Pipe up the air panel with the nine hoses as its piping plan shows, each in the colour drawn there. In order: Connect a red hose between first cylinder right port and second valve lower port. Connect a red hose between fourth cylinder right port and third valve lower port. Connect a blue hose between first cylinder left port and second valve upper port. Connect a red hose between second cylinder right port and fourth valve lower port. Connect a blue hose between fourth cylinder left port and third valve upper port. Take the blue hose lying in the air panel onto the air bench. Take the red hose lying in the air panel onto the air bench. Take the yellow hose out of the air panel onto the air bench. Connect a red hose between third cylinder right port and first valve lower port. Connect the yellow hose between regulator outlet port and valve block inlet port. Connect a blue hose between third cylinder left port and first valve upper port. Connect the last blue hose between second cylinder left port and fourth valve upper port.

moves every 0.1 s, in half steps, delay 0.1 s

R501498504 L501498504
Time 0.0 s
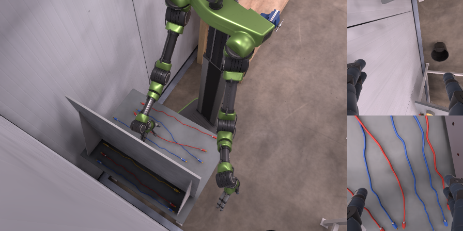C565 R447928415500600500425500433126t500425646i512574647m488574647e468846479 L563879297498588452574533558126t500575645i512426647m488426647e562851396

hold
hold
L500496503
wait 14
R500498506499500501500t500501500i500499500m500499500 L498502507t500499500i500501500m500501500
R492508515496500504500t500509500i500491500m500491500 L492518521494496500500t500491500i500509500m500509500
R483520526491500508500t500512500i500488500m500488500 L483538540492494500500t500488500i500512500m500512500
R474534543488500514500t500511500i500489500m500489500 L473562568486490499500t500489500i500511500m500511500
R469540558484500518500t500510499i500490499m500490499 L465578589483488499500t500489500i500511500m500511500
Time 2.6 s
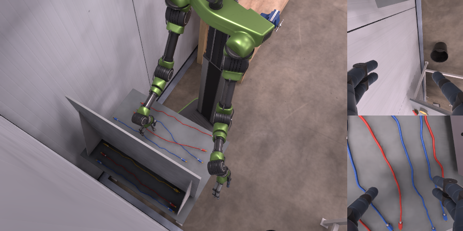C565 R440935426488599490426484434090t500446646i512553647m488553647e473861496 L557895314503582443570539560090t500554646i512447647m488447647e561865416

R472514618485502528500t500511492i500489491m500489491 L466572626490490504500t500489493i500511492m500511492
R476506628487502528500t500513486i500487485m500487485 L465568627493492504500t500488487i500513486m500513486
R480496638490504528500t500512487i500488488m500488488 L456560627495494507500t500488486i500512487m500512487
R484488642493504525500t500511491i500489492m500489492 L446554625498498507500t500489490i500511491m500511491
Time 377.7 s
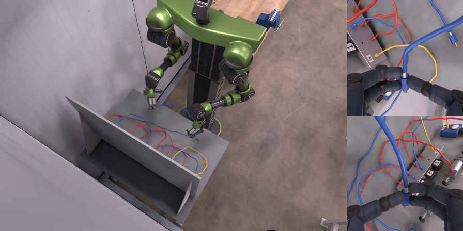C565 R448896443502572431538436434005t500490626i512512630m488512631e495864542 L514913402461582459582551524005t500510625i512488630m488489630e597869460

R481454385501458502500 L398502474499552498500
R477462382504458504500 L397508473498550496500
R476472383508460507500 L399514467498550492500
R477484386512462510500 L400522465497550490500
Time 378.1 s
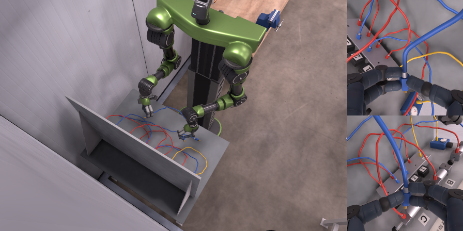C565 R445891426515573433551437442005t500490626i512512630m488512631e485872526 L500914399453583469586550503005t500510625i512488630m488489630e588873455

R476496393516464514500 L403530461496550488500
R477508400518466518500 L405536457496550487500t500488493i500513493m500513493
R478518410520468522500 L410544453495550485500t500486491i500514491m500515491
R480526418519472524500t500513493i500487493m500486492 L415550450492548484500t500484489i500516490m500517490
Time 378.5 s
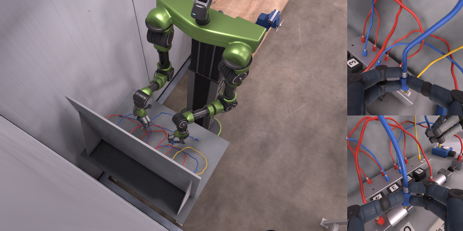C565 R441891409521580444567446449005t500490626i512512630m488512631e473876504 L484919392452585481587544478005t500510625i512489630m488489630e573876447

R481536429518474527500t500514491i500486492m500485491 L420558446491546482500t500483488i500517489m500518489
R481544438519476529500t500516488i500484490m500483489 L425564443488544481500
R484546450517478530500 L433566441488542481500
R488546461515482526500 L446562444487538482500
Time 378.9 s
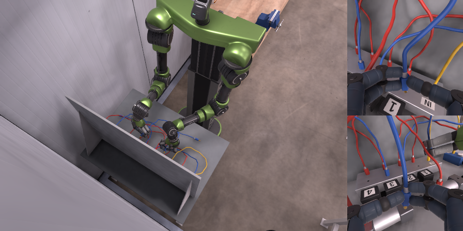C565 R438897398517588456581462455004t500491626i512512630m488512631e468875491 L471929383457589489582534454004t500510625i512489630m488489630e558876440

R489538474511488523500t500517487i500483489m500482488 L459552453488530486500
R492530484509492518500t500514490i500485491m500484490 L472540467490522489500
R496518491504494512500t500512493i500488493m500487492 L486526480
Lt500486491i500514492m500515491
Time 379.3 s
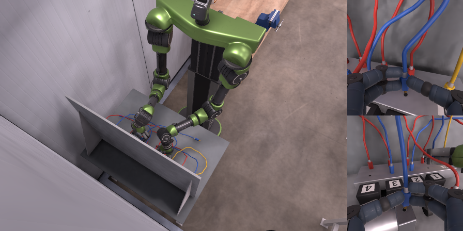C565 R435903393509592463588475459004t500491626i512512630m488512631e468875486 L464938376462592491575525439004t500510625i512489630m488489630e548874434

Lt500489493i500512493m500513492
R503500501 L500500500497500499500m500513493
hold
L501498502
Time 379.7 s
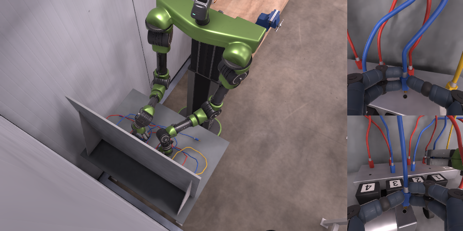C565 R435904393508593463589476460005t500491626i512512630m488512631e468875486 L463939375463592490575523438004t500510625i512489630m488489631e546874433

hold
hold
hold
R502498504
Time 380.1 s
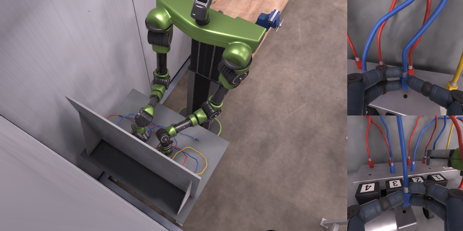C565 R435904393508593463589476460005t500491626i512512630m488512631e468875486 L463939375463592489575523438004t500510625i512489630m488489631e546874433

R503498505 L504496503
hold
hold
hold
hold
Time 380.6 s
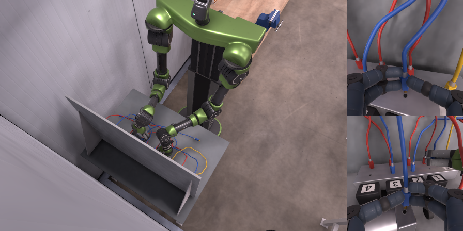C565 R435904393508593463589476460005t500491626i512512630m488512631e468875487 L464938375463592489575523438004t500510625i512489630m488489631e547874433

R497496495505502497500 L496500497499500503500
R493494490509502496500 L494500492496498504500
R491494487 L491500487
R492498488 L491498487
R493498490 L492498488
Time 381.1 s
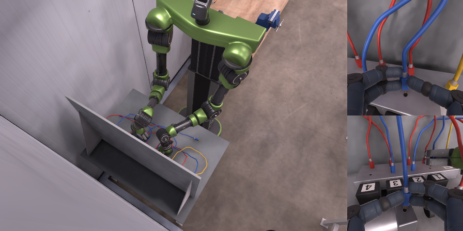C565 R435904392509594466588476458005t500491626i512512630m488512631e467874483 L463939374462592488575523438004t500510625i512489630m488489631e546874433

R493496490 L495496489
R494496492 L495494489
R494496492 L496494491
R495496494 L496494493
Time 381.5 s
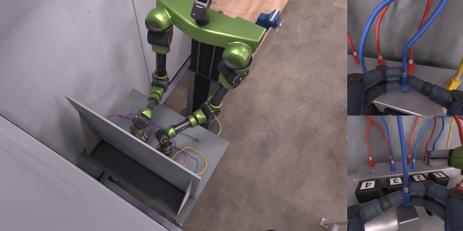C565 R433904390510594467588476458005t500491626i512512630m488512631e466873481 L461938372461591487575523438004t500510625i512489630m488489631e545873432

Rt500514491i500486492m500485491 Lt500486492i500514492m500515491
R497496495t500516489i500484490m500483489 Lt500484489i500515490m500516489
Rt500517487i500483489m500481488 Lt500483488i500517489m500518488
hold
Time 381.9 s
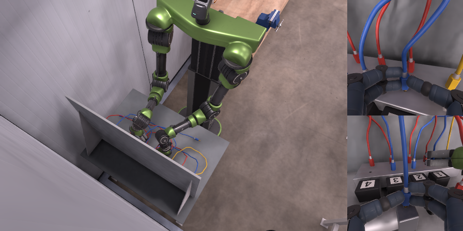C565 R433904390510594467588476458005t500491626i512512630m488512631e466873480 L461938372462591487575523438004t500510626i512489630m488489631e544873432

hold
hold
hold
hold
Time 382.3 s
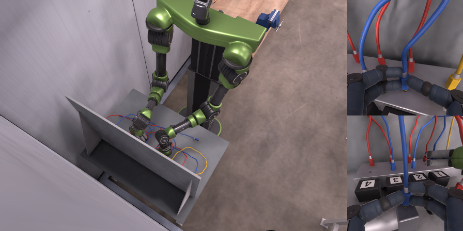C565 R433904390510594467588476458004t500491626i512512630m488512631e466873480 L461938372462591487575523438004t500510626i512489630m488489631e544873432

hold
R496496491 L496496491
R491496487 L494496487
R489494483 L489494483
R488492481 L488492481
R485490478 L487490478
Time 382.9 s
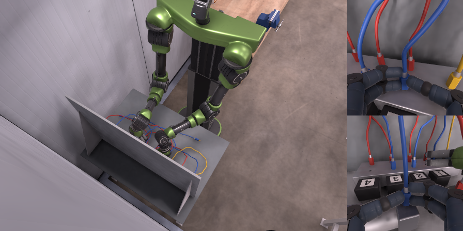C565 R432904389510594467588476458004t500491626i512512630m488512631e465873479 L461938371462592488575523438004t500510626i512489630m488488631e543873431

R482490473 L484490472
R481492471 L483492470
R481492471 L481492471
R481492471 L482494473
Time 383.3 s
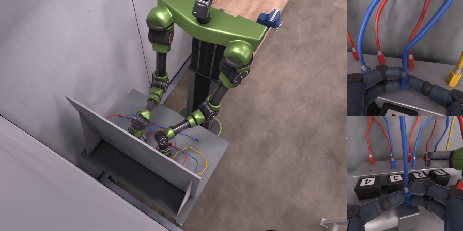C565 R432903388510594467588476458005t500491626i512512630m488512632e465872477 L460938370462592488575523438004t500510626i512489630m488488632e542872430

R487492478 L488494479
R494494487 L492496488
R499496498 L499498498
R504498503 L502498504
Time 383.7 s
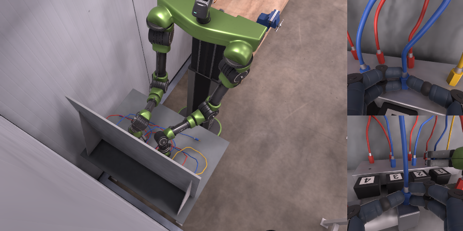C565 R431903388510594467588476458005t500491626i512512630m488512632e464872476 L460938369462592487575523438004t500510626i512489630m488488632e541872429

R504500504 L504500507
R504498504
hold
R504498503
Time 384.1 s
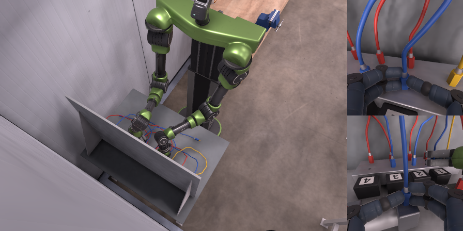C565 R431904388509594467588476458004t500491626i512512630m488512632e465873478 L460938370461591487575523438004t500510626i512489630m488488631e543872430

Rt500516488i500484490m500482488 Lt500485490i500515491m500516489
Rt500513491i500486492m500485490 Lt500488493i500512493m500514491
Rt500512493i500488493m500486491 Lt500486491i500514492m500515490
Lt500484489i500516490m500517489
Lt500482487i500517489m500518487
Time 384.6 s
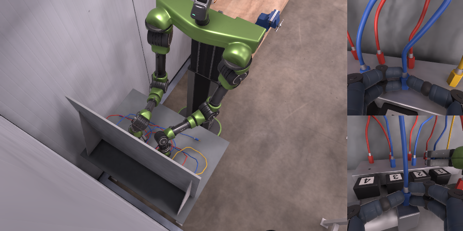C565 R432904388509594466588476458005t500491626i512512630m488512632e465873479 L460938370461591487575523438004t500510626i512489630m488489631e543872431

Rt500513491i500486492m500485490
Rt500515490i500485491m500484489
Rt500517488i500483490m500482488
Rt500515490i500485491m500484489 Lt500485489i500515490m500516489
R501498502t500505496i500494495m500493494 L501498502t500494496i500506495m500507494
Rt500493502i500504499m500504498 Lt500506502i500495499m500496498
R501496502t500488503i500508500m500508499 Lt500511503i500491500m500491499
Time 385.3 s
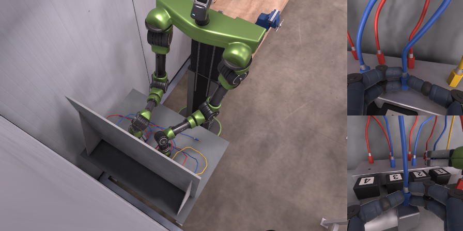C565 R432904388509594467588476458005t500490626i512512631m488512631e465873479 L460938370462591487575523438005t500510626i512488630m488488631e543872431

R502494504t500487504i500508500m500509500 L504494504t500512504i500491500m500491500
R501490506m500506501 L507490505i500494501
R501480511t500498501i500502500 L511480508t500503501m500498500
R503468519 L517470512t500499500i500500501
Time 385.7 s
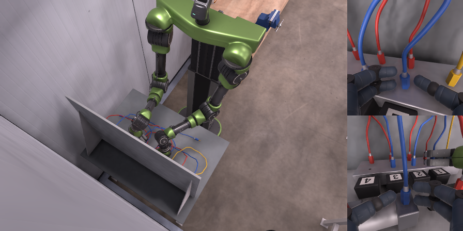C565 R432903388509594466588476458026t500477630i512520630m488520631e465873479 L461937370461591487575523438025t500522629i512480630m488480630e543873431

R504460527498498496500 L520466514502498504500t500499500
R506458535494496487500 L520470519505492506500i500501500
R501456553488494479500 L521474521507486510500
R487452578483490470500 L521474525512478514500
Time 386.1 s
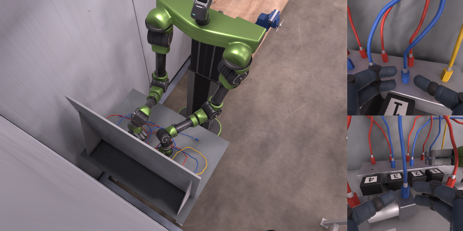C565 R432897392513593465587473460025t500479630i512520630m488520631e465873480 L463932372460591488576525440024t500521629i512480631m488480630e547874433

R474450596482498469500 L523468529512474516500
R465456600482510473500 L526462530512470519500
R458466596485526478500 L529456532511468517500
R454474592488538484500 L535454534511466517500
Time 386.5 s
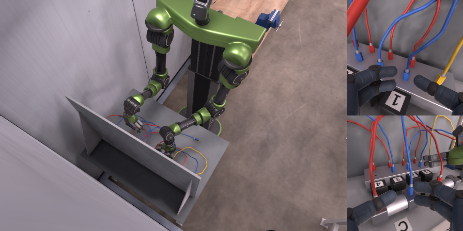C565 R428890406527586456581455463025t500479630i512520630m488520631e465875489 L467927376454588487581536453024t500521629i512480631m488480630e552875436

R449480590489544487500 L538452537510466515500
R443486593491546491500 L544454540507466514500
R440492594492548493500 L547456546507464514500
R435498594493548495500 L553460549504464513500
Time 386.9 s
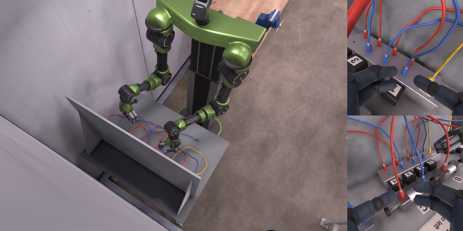C565 R419886420521581445567447448025t500479630i512520630m488520631e468876497 L472920382449584482585545471024t500521629i512480631m488480630e559876440

R433504595494550496500 L558466554504464512500
R432512594495550498500 L563472556504464507500
R432518592497550499500 L567480559503462505500
R430526588500550500500 L570488561503462505500
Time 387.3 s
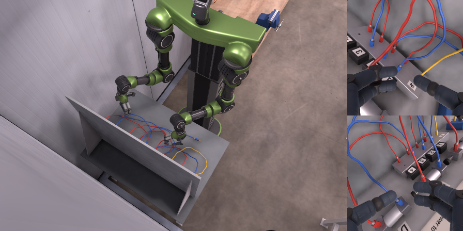C565 R408887435507578438550443434025t500479630i512520630m488520631e472876503 L481914390449582473586550489024t500521629i512480631m488480630e569876445

R431534585503550501500 L575498566504462503500
R432542583504550503500 L579506566503462501500
R434550579505550502500 L581514569503462501500
R437558576507550501500 L583522568504462498500
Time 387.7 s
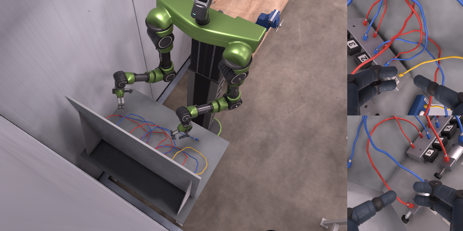C565 R395894450488579439527444422025t500479630i512520630m488520631e477876505 L495914402455581462585552511024t500521629i512480631m488480630e584874451

R441566571509550500500 L583530568504462496500
R445574565511550499500 L582536567504462496500
R449582559513548498500 L581542565505462493500
R452590553514548497500 L579548561505462493500
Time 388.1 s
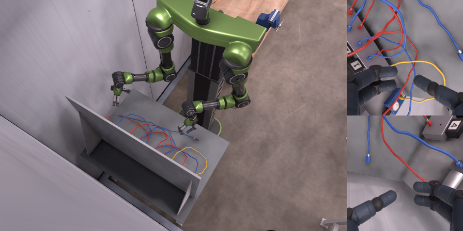C565 R385905461473581448505448415025t500479630i512520630m488520631e477876504 L508920412466583456582549530024t500521629i512480631m488480630e596871450

R459598547516548497500 L577554556507462492500
R462604541516548497500 L572558551509464491500
R468612534518548496500 L567560545511464490500
R472618529517546494500 L562562541511464490500
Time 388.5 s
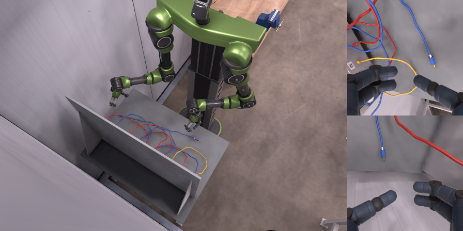C565 R379920467465585462484454413025t500479630i512520630m488520631e476876504 L518928420477586453577545545024t500521629i512480631m488480630e602869448

R479620521518544491500 L554562533511464490500
R486616516516540492500 L546564526513464489500
R489608510513536491500 L540562518514464488500
R495598507513530491500 L533560508515466490500
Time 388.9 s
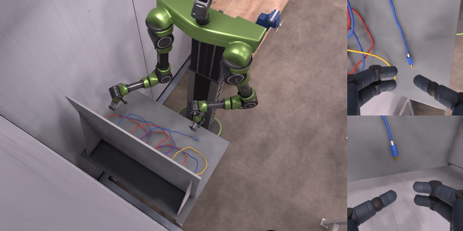C565 R375939471461590479461463415025t500479630i512520630m488520631e470876501 L527938425492589455568538563024t500521629i512480631m488480630e604868447

R504578500513520491500 L524558499515466490500
R514552488514504493500 L514554488515466490500
R527532478516490492500 L505552478517466489500
R538522468520478490500 L495548467518466491500
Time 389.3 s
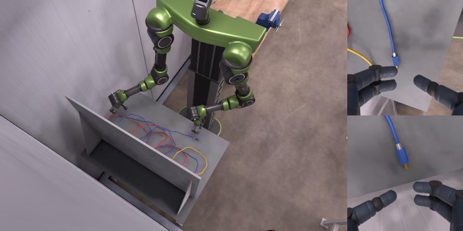C565 R376951470464593489452472417025t500479630i512520630m488520631e464876498 L531947425505593463557528577024t500521629i512480631m488480630e600869451

R543518461523472488500 L486540458518468491500
R540516460523470488500 L479532452516472492500
R532512466520474490500 L477524453514476493500
R525510474516480492500 L478516460511482495500
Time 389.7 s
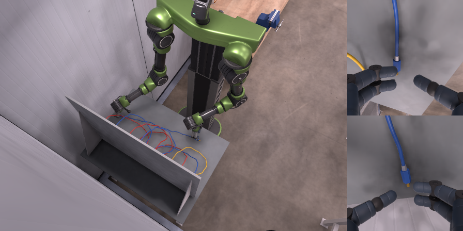C565 R382954465470595496463485408025t500479630i512520630m488520631e462875496 L529954418515595474544518588024t500521629i512480631m488480630e589873454

R519506484511486495500 L483510470507488496500
L491504482
hold
L502498499500498500500
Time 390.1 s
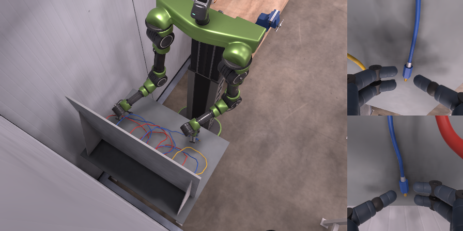C565 R384956462473596500470491405025t500479630i512520630m488520631e461875494 L526956414518596479538513592024t500521629i512480631m488480630e580875452

hold
hold
hold
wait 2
L500500500
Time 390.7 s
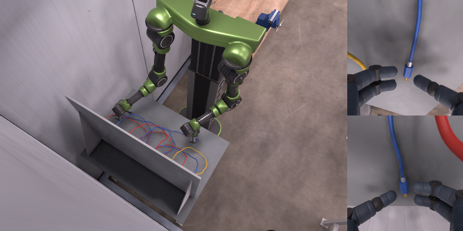C565 R385956462473596500470491405025t500479630i512520630m488520631e461875494 L526956413519596479537513592024t500521629i512480631m488480630e580875452

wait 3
R500512500 L504514503502506499500
R501524497500498500500 L504526504504512498500
R501530497 L504532504504512498500
R502526499 L503528501504508500500
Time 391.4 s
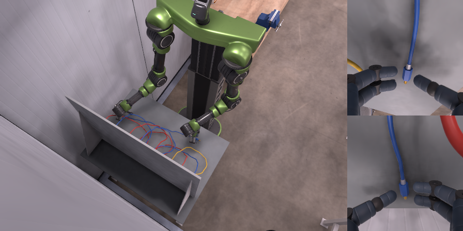C565 R384958462473596500471491405025t500479630i512520630m488520631e460875494 L526958414518596479540512591024t500521629i512480631m488480630e579875452

R501520502 L501520502504504500500
R501514502 L503516501504502498500
R501508502 L501510502504500498500
hold
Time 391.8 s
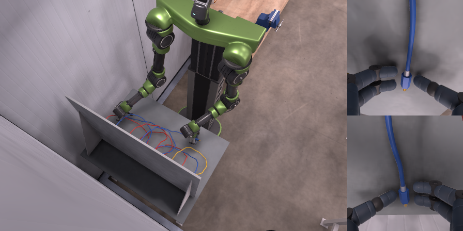C565 R384961462474596500471492405025t500479629i512520630m488520631e459875493 L526961414519596481543509590023t500521629i512480631m488480630e577875451

hold
hold
hold
R502506499t500504501i500495500m500495500 L500506500t500497501i500505500m500505500
R502508499 L500508500
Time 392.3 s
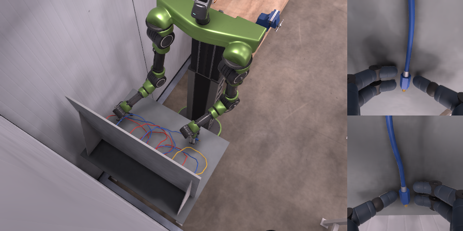C565 R384961462474596500471492405023t500480629i512519630m488520631e459875493 L526962414519597482543508590022t500520628i512481631m488481630e576875450

R502512499t500504501i500495500m500495500 L500510500t500497501i500505500
R502514499t500504501i500495500m500495500 L502512499t500497501i500505500m500505500
Rt500503501i500495500m500495499 Lt500497502
Rt500503502m500495500 Li500504501m500505500
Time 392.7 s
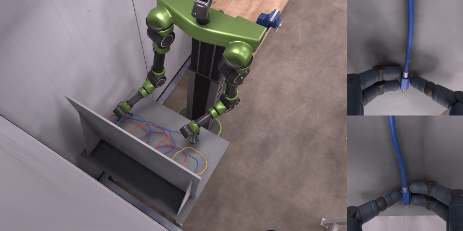C565 R385962462473596500471492405011t500486628i512514630m488514631e459875492 L526962414519597482543508590012t500515627i512486629m488486630e576875450

Rt500498502i500499501m500500499 Lt500503502i500504501m500500501
Rt500501500i500499500m500497498 Lt500499500i500501500m500502499
R502510499t500502500i500498500 L501508497
R502508499 L502506499m500502498
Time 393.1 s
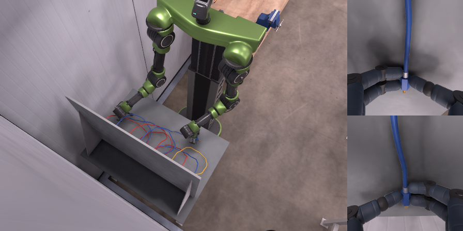C565 R384962462473596499471491405009t500487627i512513629m488513630e458875492 L526962414519597482543508590009t500514627i512488629m488488630e576875450

R502504499t500502500m500496499 L502502499m500502499
R502500499 L502498499
R502496499t500503499i500497500m500495498 L502494499498500501500
R503492501 L502488499496500502500
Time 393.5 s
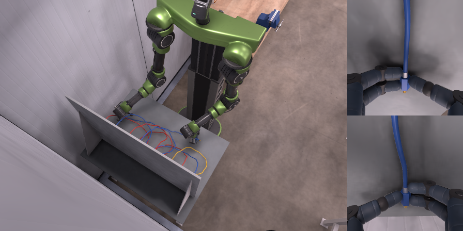C565 R384962462474596499471492405008t500487628i512512629m488513631e459875492 L526962414519597482543508590009t500514627i512488629m488488630e576875450

R501484502 L502482499495500503500t500497500i500502500m500503499
R501476502t500505498i500496499m500495498 L501476502493500504500t500497499m500503499
R502468504t500506497i500496498m500495497 L502468504491500504500t500496498i500503499m500504498
R504464503i500495497m500494497 L502464504491500504500t500496498i500504499m500505498
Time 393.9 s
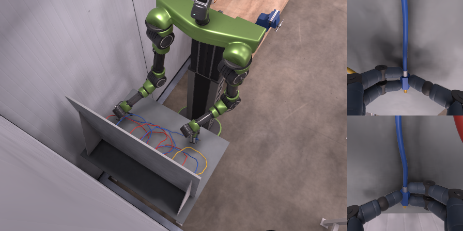C565 R384959461474596499471492405007t500488628i512512630m488512631e459875493 L526959414517596479543511590007t500513628i512488630m488488630e578875451

R503472501t500506497 L503470501493500504500t500495498
Rt500507497i500494497m500493496 Li500505498m500506497
Rt500507496 Lt500494497
Rt500508496i500493497m500492496 Lt500494497i500506497m500507497
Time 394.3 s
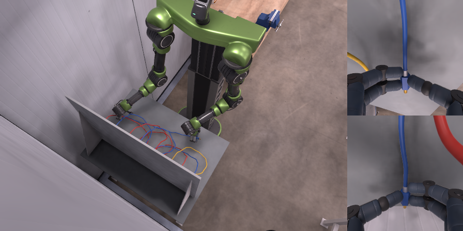C565 R385956462474596499471492405006t500489627i512512630m488512631e461875494 L526955414516596476542515589006t500512628i512489630m488489631e582874453

Lt500493496m500507496
R501498502 Li500507497m500508496
Rt500509495i500492496m500490495
Lt500492496i500507496m500509495
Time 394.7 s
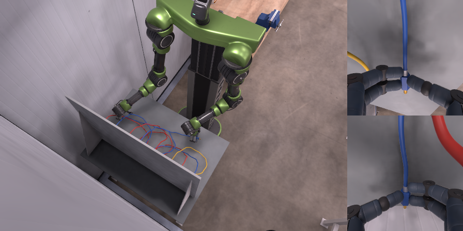C565 R384955461474596499471492405006t500489627i512512630m488512631e461875494 L526955414516596476542516589005t500511627i512489630m488489631e582874453

R505498506t500510494i500491495m500489494 L502500504
R521496530 L506496517495508503500t500491495i500508495m500510494
R540494558t500510494i500490494 L511494535491516504500
R556490582t500511494i500489494m500488493 L516488555487526509500
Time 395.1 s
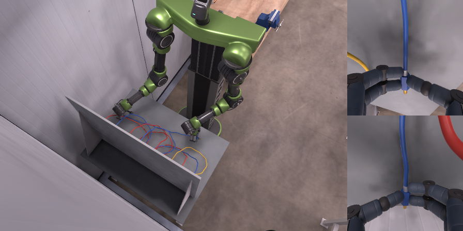C565 R386955463474596499471492405005t500490627i512512631m488512631e462875495 L527955415515596474544517588004t500510627i512489630m488489631e582874453

R566488592 L518482565483534515500t500490494i500509494m500511493
R567488596t500511493i500488494m500487492 L518474563482538518500
R567488590 L511470555485542519500t500489494i500510495m500512493
R552480555496492500500t500512492i500488493m500486492 L502466541485542519500t500489493i500510494
